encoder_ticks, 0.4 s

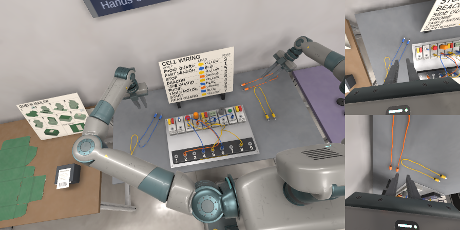R joints 80 36 -95 50 -52 76 75, 735 -271 112, -9 59 -80, -95 -29 -10, 27. L joints 111 63 -110 93 -81 88 28, 599 481 276, 1 0 -100, 0 -100 0, 27. Torso joints 773. Base. Camera 29 250 1163, 47 7 -88, -13 -98 -15
2957,2461,967,2612,1461,2916,2902,27,3315,2768,797,3102,1129,3053,2364,27,773,0,0,2048

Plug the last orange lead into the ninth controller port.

2894,2362,988,2464,1516,2915,2945,27,3315,2769,797,3103,1130,3053,2365,27,773,0,0,2048
